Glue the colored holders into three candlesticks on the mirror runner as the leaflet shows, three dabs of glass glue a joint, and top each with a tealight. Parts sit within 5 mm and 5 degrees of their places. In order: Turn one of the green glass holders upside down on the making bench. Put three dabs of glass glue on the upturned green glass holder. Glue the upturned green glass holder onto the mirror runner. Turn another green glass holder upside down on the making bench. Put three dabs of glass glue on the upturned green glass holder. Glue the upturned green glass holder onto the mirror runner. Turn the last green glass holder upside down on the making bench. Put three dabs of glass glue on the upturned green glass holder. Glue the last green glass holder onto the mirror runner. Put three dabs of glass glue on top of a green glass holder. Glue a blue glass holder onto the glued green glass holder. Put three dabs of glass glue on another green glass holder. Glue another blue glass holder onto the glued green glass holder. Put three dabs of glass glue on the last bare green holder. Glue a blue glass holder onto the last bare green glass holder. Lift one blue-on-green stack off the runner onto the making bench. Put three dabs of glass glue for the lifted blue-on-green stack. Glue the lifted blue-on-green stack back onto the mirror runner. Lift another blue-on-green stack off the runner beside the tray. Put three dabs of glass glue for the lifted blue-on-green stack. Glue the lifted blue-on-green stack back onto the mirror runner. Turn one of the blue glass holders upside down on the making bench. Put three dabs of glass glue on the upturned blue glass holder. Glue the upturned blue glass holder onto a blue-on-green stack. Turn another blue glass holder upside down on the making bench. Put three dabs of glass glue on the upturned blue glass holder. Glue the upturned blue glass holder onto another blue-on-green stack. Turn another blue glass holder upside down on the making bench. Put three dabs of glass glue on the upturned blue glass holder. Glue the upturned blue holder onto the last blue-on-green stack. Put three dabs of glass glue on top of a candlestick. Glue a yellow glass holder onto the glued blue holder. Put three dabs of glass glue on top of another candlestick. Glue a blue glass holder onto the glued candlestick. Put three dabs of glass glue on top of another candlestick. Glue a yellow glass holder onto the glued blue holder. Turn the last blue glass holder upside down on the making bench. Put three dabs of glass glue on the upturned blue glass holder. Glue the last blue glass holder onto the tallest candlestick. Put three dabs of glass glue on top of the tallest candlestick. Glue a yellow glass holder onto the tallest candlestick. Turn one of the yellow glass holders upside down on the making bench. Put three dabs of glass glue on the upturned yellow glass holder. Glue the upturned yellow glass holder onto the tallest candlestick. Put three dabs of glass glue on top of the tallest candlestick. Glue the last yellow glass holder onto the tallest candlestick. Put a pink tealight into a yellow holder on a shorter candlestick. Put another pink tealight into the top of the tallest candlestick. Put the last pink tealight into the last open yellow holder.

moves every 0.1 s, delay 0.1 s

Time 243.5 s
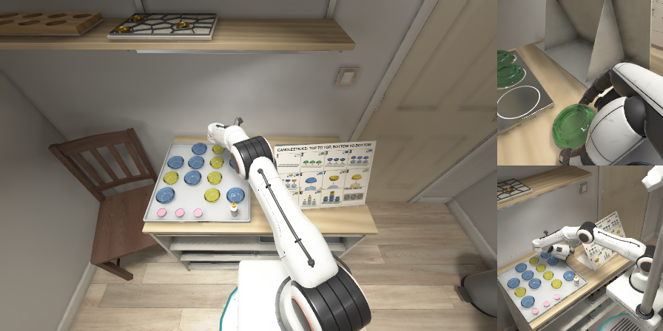C549 R519697429545581537564500423055t521515676i522618678m509564589r486561579l469559572e504597346 E500550

R500501498498500503500
hold
hold
R501500498
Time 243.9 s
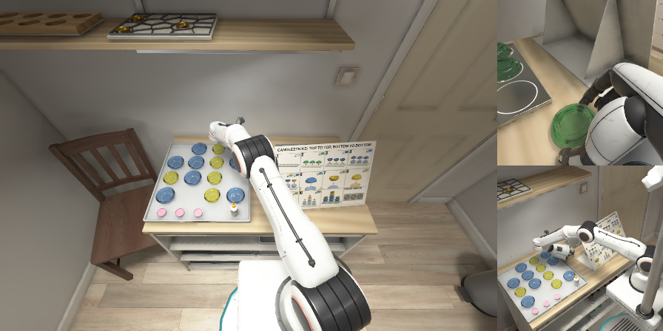C549 R519698429542584536565500424055t522515677i522618678m509564589r486561579l469559572e505597346 E500550

R500501498
R500501498
R501501499
R501500499
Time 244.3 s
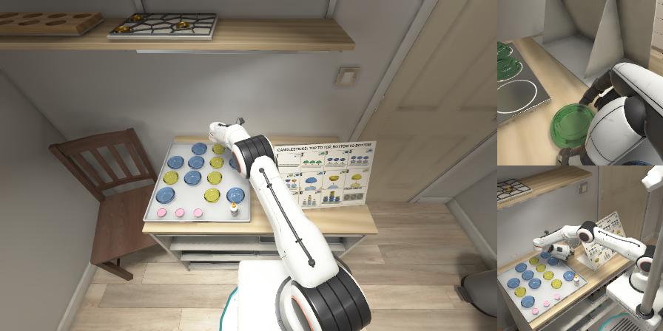C549 R518699429542584536565500424055t522515677i522618678m509564589r486561579l469559572e504597346 E500550

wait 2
R501500499t500506500i500494500
Rt499500500i499500500
Rt500499500i500501500
Rt500498500i500502500
R501500499500500500500t500498500i500503500
